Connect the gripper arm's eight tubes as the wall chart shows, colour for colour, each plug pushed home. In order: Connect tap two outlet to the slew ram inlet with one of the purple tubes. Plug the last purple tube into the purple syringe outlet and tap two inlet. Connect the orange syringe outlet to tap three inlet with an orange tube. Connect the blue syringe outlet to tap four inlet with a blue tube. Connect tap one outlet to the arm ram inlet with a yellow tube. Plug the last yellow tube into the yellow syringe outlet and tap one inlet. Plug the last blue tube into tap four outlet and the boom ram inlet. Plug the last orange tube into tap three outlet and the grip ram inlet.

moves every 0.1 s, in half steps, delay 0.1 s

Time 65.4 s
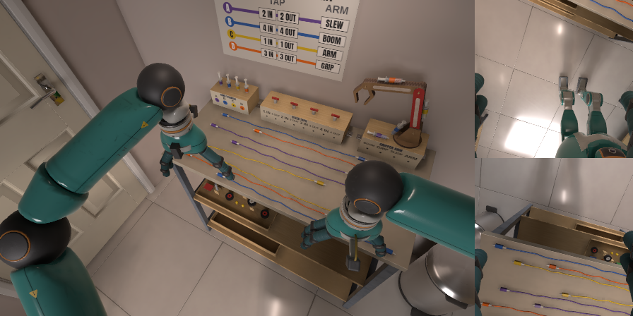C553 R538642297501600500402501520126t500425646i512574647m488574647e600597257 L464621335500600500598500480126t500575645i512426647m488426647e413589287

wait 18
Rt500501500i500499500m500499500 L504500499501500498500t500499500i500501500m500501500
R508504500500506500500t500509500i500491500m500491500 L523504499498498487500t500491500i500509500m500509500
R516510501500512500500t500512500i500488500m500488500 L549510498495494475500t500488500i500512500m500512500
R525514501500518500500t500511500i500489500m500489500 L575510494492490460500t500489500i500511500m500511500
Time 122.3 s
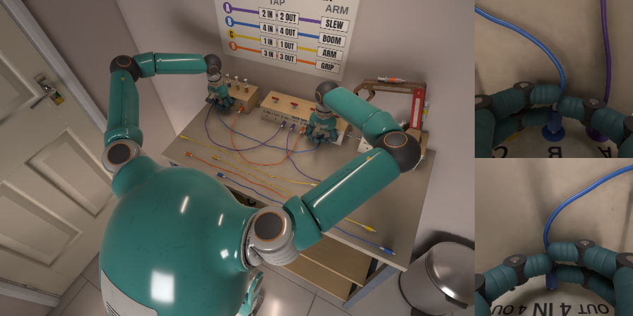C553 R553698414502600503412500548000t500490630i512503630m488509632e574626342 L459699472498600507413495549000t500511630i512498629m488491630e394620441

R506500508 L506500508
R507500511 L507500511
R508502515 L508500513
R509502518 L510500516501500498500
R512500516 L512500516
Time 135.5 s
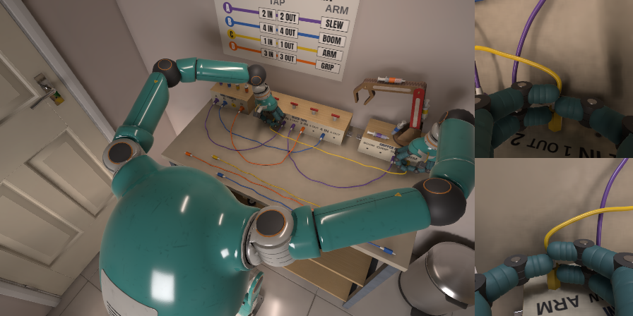C553 R616698379483598509416481551000t500491630i512503632m488509631e584629313 L513699441523597491418524552000t500509629i512496630m488492632e427627440

Rt500515488i500486490m500486491 Lt500485489i500511493m500515491
R500500500t500505495i500498495m500496495 Lt500495495i500501497m500505495
Rt500494499i500512499m500506499 L500500500t500506500i500489500m500493498
Rt500489500i500516499m500510499 Lt500511501i500485500m500489499
Rt500488501i500516500m500511500 Lt500512502i500485501m500489500
Rt500492501i500510500m500507500 Lt500508501i500491501
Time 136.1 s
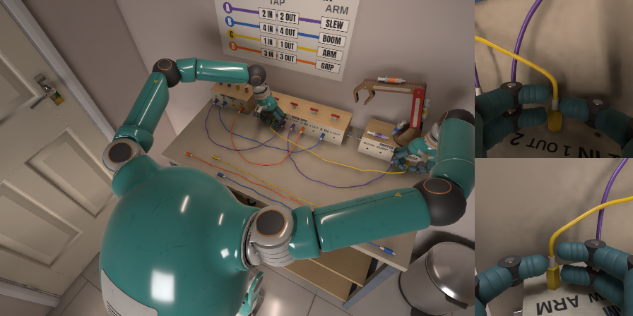C553 R616698379483598509416481551014t500484629i512514630m488515630e584629312 L513699441523597491418524552014t500516629i512486630m488485630e427627440

Rt500498500i500504500m500503500 Lt500503500i500497501m500497501
Lt500500499
Ri500499500 Lm500501500
R498498499 L501498498
R498496499 L501494498
R499490497 L499490497
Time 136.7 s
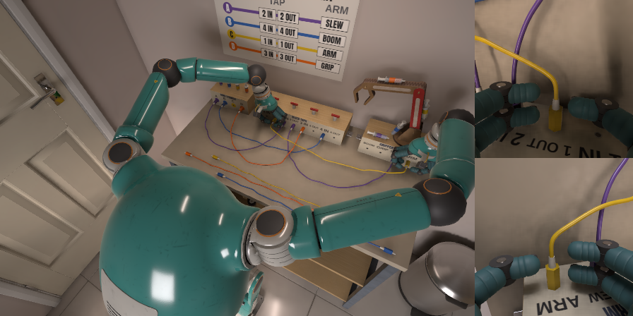C553 R616698379483598509416481551023t500480629i512519630m488520630e584629312 L513699441523597491418524552024t500521629i512480631m488481631e427627440

R495482494 L495484494
R493472489 L493474489
R485470474498508499500 L479470479499492502500
R471472453496520501500e494474437 L457472462496480505500e466462500
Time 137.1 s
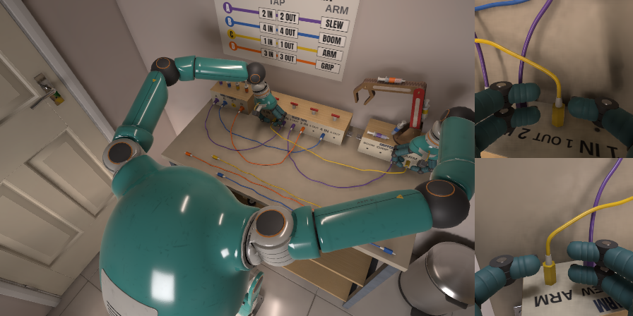C553 R615694378483598509416481551023t500480629i512519630m488520630e584627310 L512695440523597491418524552023t500521629i512480631m488481631e425625440

R456478434492538500500e491472415 L435480453493464508500
R446488425488556498500 L419490452492446512500
R444498426487566500500 L411500456491436514500
R447504433487570500500 L413504462491434514500
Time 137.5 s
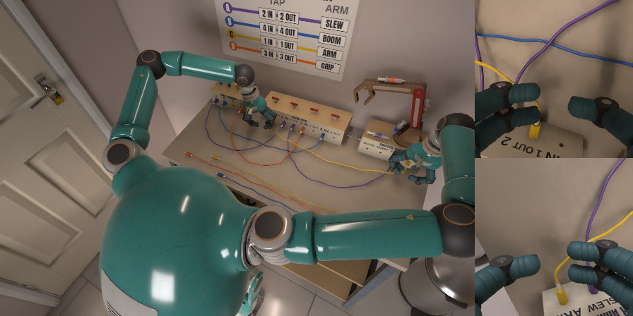C553 R607689365487599507433486572023t500480629i512519630m488520630e582623293 L500691431520598493406521528023t500521629i512480631m488481631e415617440

R451506436488570498500 L416508467491432514500e450474493
R452508439489570496500 L415508469493432515500e453472490
R453508437490570497500 L416508467493430515500e453476490
R451508436492570498500 L416508467496430513500
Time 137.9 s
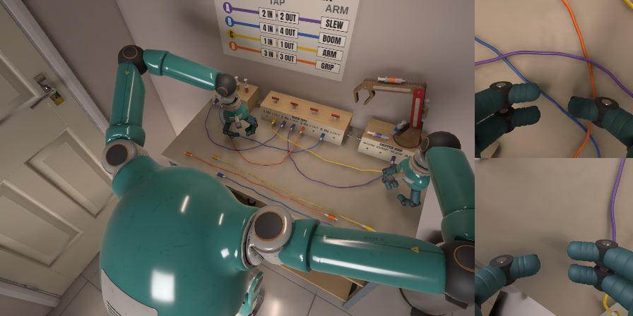C553 R596691350492600505477494597023t500480629i512519630m488520630e578623277 L481692423513599496403512479023t500521629i512480631m488481631e404611439

R451508436492570498500 L416508467498432514500
R453508437493570496500 L415508469498432512500
R457508445493566496500e469512444 L423508472499436510500
R462506453495554496500e472508456 L438506477501448509500
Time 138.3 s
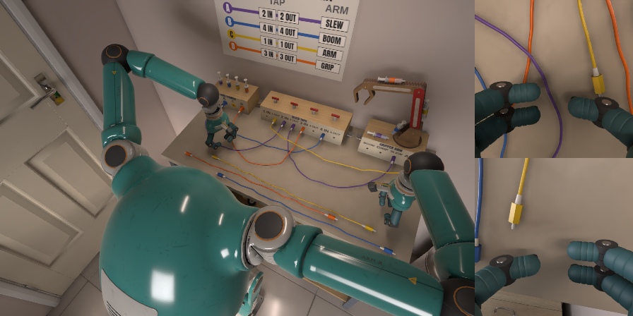C553 R586692336497600502529499596023t500480629i512519630m488520630e571624262 L463694416505600498425503434023t500521629i512480631m488481631e392608436

R475504467497538497500e478504468 L457506482501462509500
R484504478498524499500 L472504489500476506500
R491502489500514500500 L485502495499488502500
L494500498500494500500
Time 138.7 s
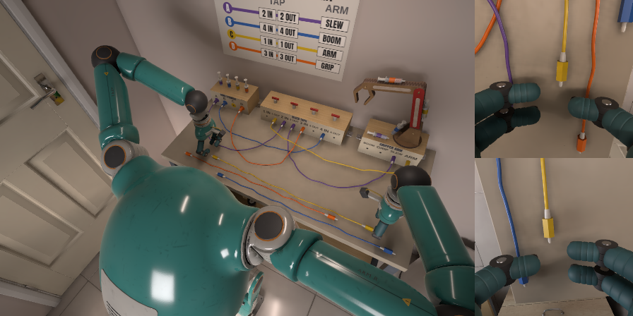C553 R580694329500600500556500583023t500480629i512519630m488520630e567625255 L452695412500600500448500414023t500521629i512480631m488481631e387607435

hold
hold
R483524514497498501500 L521520486
R466544527 L537540474499498502500e577500516
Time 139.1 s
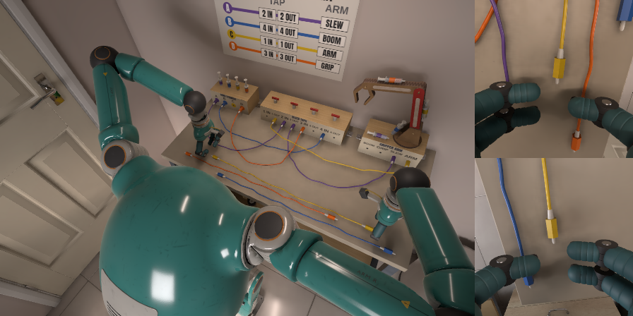C553 R579694328500600501558499581023t500480629i512519630m488520630e566626254 L451695412500600500451500413023t500521629i512481631m488481631e386607435

R469548526500498500500 L537546476
R478540516 L524538484
R487528507 L509526490501500498500
R496516501 L503516497
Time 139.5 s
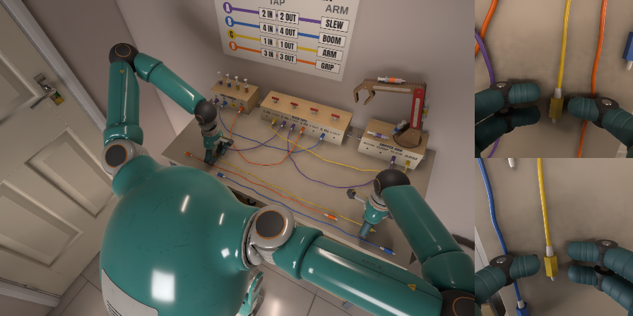C553 R573703333500600500558500582023t500480629i512519630m488520630e570624260 L458703407499600500451499413023t500521629i512481631m488481631e400609438

L500508500
hold
L500500500
hold
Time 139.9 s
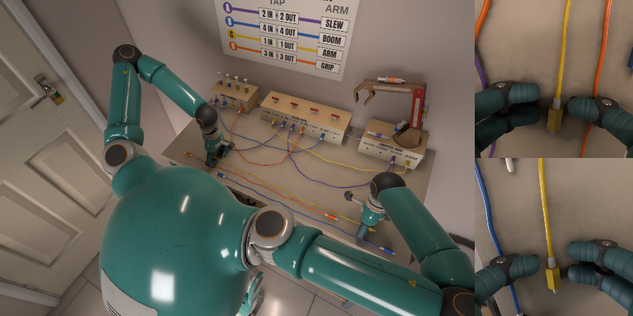C553 R573705333500600500557500582023t500480629i512519630m488520630e571624261 L459705407500600500451500413023t500521629i512481631m488481631e402610438

Rt500504500i500496500m500496500 Lt500496500i500505500m500504500
Lt500495500m500505500
Rt500504500i500495500m500495500 Li500506499m500505500
Rt500503500i500495500m500495500 Lt500497500i500506499m500505500
Rt500503500i500495500m500495500 Lt500497500i500505500m500505500
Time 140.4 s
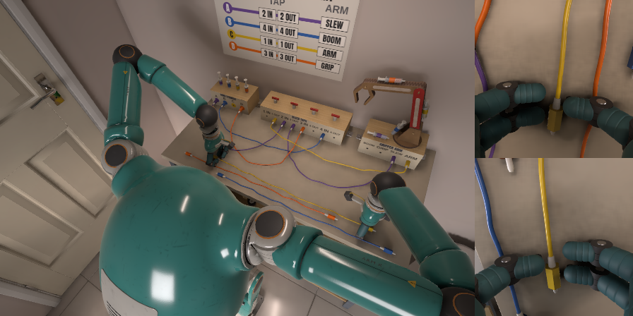C553 R573705333500600500557500582015t500484629i512515630m488515630e571624261 L459705407500600500451500413014t500516629i512486631m488486631e402610438

Rt500503500i500495500m500495500 Lt500497500i500505500m500505500
Rt500503500i500495500m500495500 Lt500496500i500505500m500505500
Rt500504500i500495500m500495500 Lt500501500i500505500m500500499
Rt500499500i500495500m500501500 Li500505500m500499499
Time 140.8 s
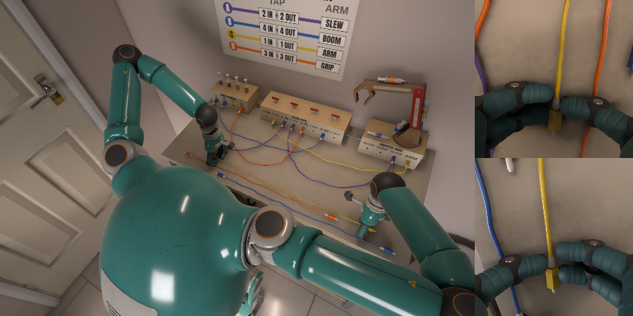C553 R573705333500600500557500582006t500486630i512509630m488511631e571624261 L459705407500600500451500413007t500514630i512492631m488489631e402610438

Rt500500499i500498500m500499499 Lt500494496i500504497m500506496
R500502500t500506496i500497498m500494497 Lt500492496m500507497
Rt500510494i500495496m500491496 Lt500494497i500501498m500506498
R500500500t500508496i500496497m500493497 L500498500t500495498
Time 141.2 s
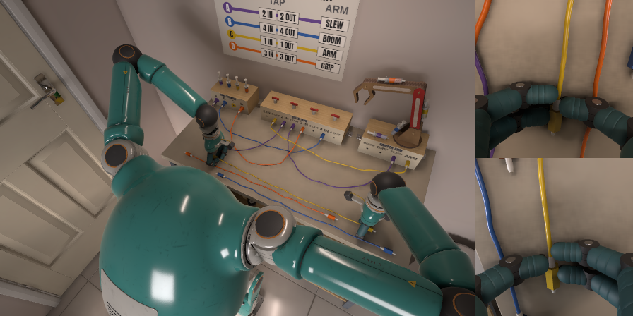C553 R573705333500600500557500582004t500487629i512506630m488510630e571624261 L459705407500600500451500413004t500513629i512495629m488490630e402610438

R500490500t500508496i500496498m500492497 L500490500i500501499m500506498
R501478503t500508495i500496498 L501480503t500494497i500502499
R503468509t500509495i500496498 L506468506t500493496i500503499m500507497
R507462517i500496498m500492497 L510462514m500508497
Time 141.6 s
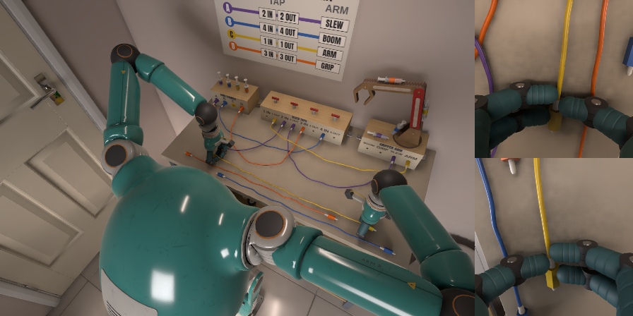C553 R573702333500600500557500582002t500488630i512504629m488510630e570624261 L459702407500600500451500413003t500512629i512495629m488490630e401609438

R511468524 L517468520t500492496i500503499
R513478527m500491496 L518478522t500492495i500504498m500509496
R507490519 L512490516t500491495
Lm500509496
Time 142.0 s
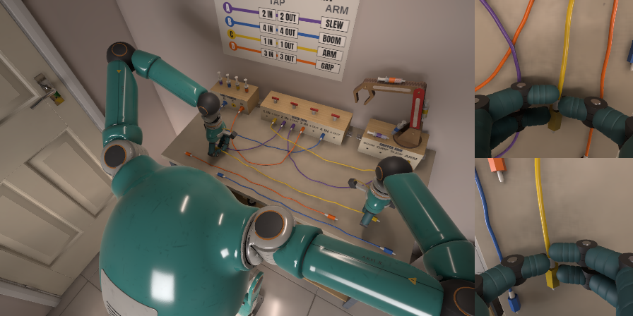C553 R575696338500600500557500582001t500489630i512504629m488509631e572624264 L462696411500600500451500413002t500512630i512496629m488490631e399607437

R500500500
Rt500508495i500495497
Rt500509495m500491495
Ri500494497
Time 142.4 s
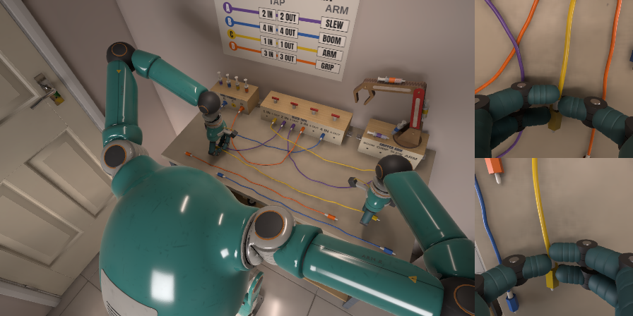C553 R575696338500600500557500582000t500489629i512504629m488509631e573623265 L462696411500600500451500413002t500512630i512496629m488490631e399607437

Rt500510494
R501500498m500490495
Ri500493496
Rt500511493m500489494
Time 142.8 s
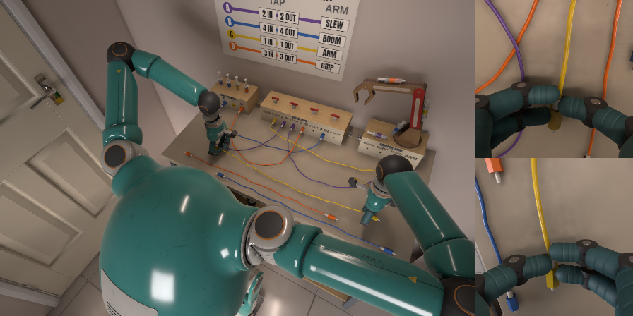C553 R575696338500600500557500582000t500490629i512504629m488509631e572623264 L462696411500600500451500413002t500512630i512496629m488490631e399607437

Ri500492496
hold
R492494512500490500500t500512492i500492495m500488493 L500496506500506500500
R475484532500474500500 L502490521500516500500e489496496
